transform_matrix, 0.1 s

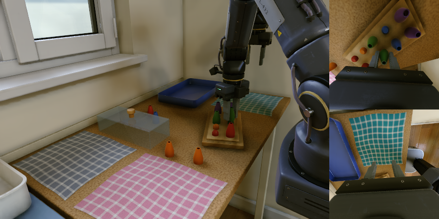R 442 -330 191, 0 0 -100, -99 -14 0, 45. L 384 -37 58, 0 0 -100, -30 -95 0, 27. Base. Camera 24 669 397, 64 -67 -37, -73 -68 -4
right matrix: 0.143 -0.990 -0.001 0.442 -0.990 -0.143 -0.004 -0.330 0.003 0.001 -1.000 0.191; gripper: 0.045
left matrix: 0.954 -0.300 -0.003 0.384 -0.300 -0.954 -0.002 -0.037 -0.002 0.003 -1.000 0.058; gripper: 0.027
base: 0.000 0.000 0.000

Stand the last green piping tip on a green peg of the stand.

right matrix: 0.143 -0.990 -0.001 0.442 -0.990 -0.143 -0.004 -0.330 0.004 0.001 -1.000 0.191
left matrix: 0.954 -0.300 -0.003 0.384 -0.300 -0.954 -0.002 -0.037 -0.002 0.002 -1.000 0.052; gripper: 0.024
